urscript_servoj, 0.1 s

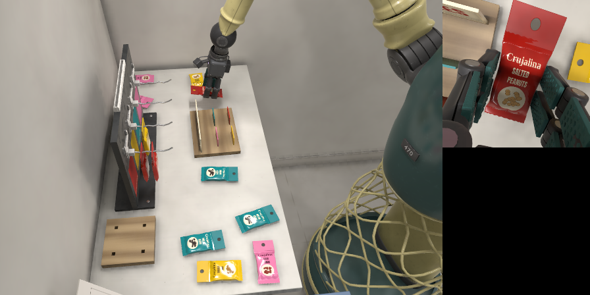R joints 149 28 -27 118 -16 -11 -11, 576 -578 84, 20 -6 -98, -20 -98 2, 46. Torso joints 605. Base. Camera 836 439 951, -19 -63 -75, -96 28 0
servoj([2.5939, 0.4846, -0.4669, 2.0632, -0.2725, -0.1854, -0.1948])
rq_move(151)
set_torso([0.605])
set_base([0.000, 0.000, 0.0000])

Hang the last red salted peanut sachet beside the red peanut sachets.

servoj([2.6558, 0.4110, -0.4683, 2.2183, -0.2186, 0.1537, -0.1286])
rq_move(155)
set_base([0.000, 0.000, -0.0004])
